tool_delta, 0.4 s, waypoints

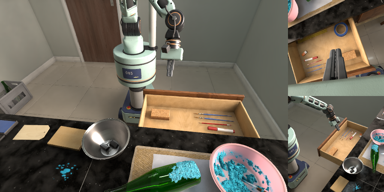R 97 365 535, -10 85 -51, -95 6 30, 0. Camera 683, -2 65 76, 100 3 0

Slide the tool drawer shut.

R415462476502513494500
